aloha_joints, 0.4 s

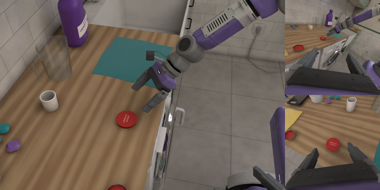R joints -21 37 -18 99 62 12 94, 613 -49 95, 60 38 -70, 53 -85 0, 94. L joints 50 -4 -1 133 61 76 43, 328 252 201, 58 -76 -28, -78 -63 9, 94. Torso joints 205. Camera 467 568 765, 16 -68 -72, -97 -22 0
[0.878, -0.064, -0.009, 2.329, 1.056, 1.319, 0.752, 1.00, -0.361, 0.654, -0.308, 1.735, 1.085, 0.217, 1.635, 1.00, 0.205]

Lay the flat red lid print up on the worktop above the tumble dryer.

[0.879, -0.064, -0.009, 2.328, 1.056, 1.320, 0.752, 1.00, -0.339, 0.768, -0.280, 1.633, 1.134, 0.200, 1.606, 1.00, 0.205]
